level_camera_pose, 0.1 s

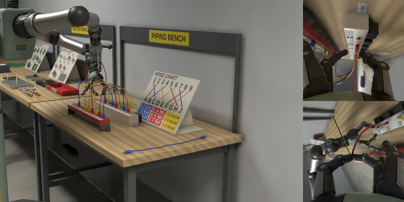R -328 284 2496, -8 74 66, 9 67 -74, 0, tips 0 -11 129, 23 77 145, 0 5 131, -23 78 145. L -314 494 2542, 28 77 -58, 87 5 49, 28, tips 0 24 145, 23 -103 129, 0 -22 146, -23 -102 130. Base. Camera 608, 0 21 98, 100 0 0
R418571874492574566509567426000t500500500i500500500m500500500r500500500 L421623886528577442587505549028t500500500i500500500m500500500r500500500 B500500500

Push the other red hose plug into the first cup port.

Rt500504498i500501500m500494496 L411619889533578447580507560028r500499499
